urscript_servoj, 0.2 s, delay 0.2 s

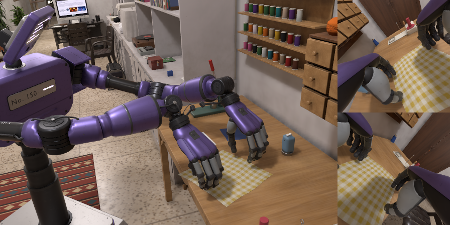R joints 94 -13 -88 46 48 -82 80, 966 152 56, 1 -1 -100, 95 -31 1, 80, tips 26 29 218, 37 135 219, 7 135 219, -22 136 213, -48 139 191. L joints 73 26 -37 59 54 -72 -10, 1062 385 56, 1 -1 -100, -91 41 -1, 81, tips 26 -29 218, 36 -135 219, 7 -135 219, -22 -136 213, -48 -140 191. Torso joints 315. Camera 1422 -812 860, -48 77 -42, 86 50 -9
servoj([1.6431, -0.2350, -1.5329, 0.8008, 0.8403, -1.4343, 1.4001]) # right
rq_move(134) # right
set_thumb([0.026, 0.029, 0.218]) # right
set_index([0.037, 0.135, 0.219]) # right
set_middle([0.007, 0.135, 0.219]) # right
set_ring([-0.022, 0.136, 0.213]) # right
set_little([-0.048, 0.139, 0.191]) # right
servoj([1.2793, 0.4569, -0.6459, 1.0231, 0.9406, -1.2604, -0.1759]) # left
rq_move(133) # left
set_thumb([0.026, -0.029, 0.218]) # left
set_index([0.036, -0.135, 0.219]) # left
set_middle([0.007, -0.135, 0.219]) # left
set_ring([-0.022, -0.136, 0.213]) # left
set_little([-0.048, -0.140, 0.191]) # left
set_torso([0.315])

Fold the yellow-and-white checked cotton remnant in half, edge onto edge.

servoj([1.6106, -0.2403, -1.5412, 0.7878, 0.8140, -1.4104, 1.4116]) # right
rq_move(133) # right
set_index([0.037, 0.136, 0.219]) # right
set_middle([0.007, 0.136, 0.219]) # right
set_little([-0.049, 0.140, 0.191]) # right
servoj([1.2499, 0.4539, -0.6436, 1.0142, 0.9348, -1.2275, -0.1880]) # left
rq_move(132) # left
set_thumb([0.027, -0.029, 0.218]) # left
set_index([0.036, -0.136, 0.219]) # left
set_little([-0.048, -0.139, 0.191]) # left
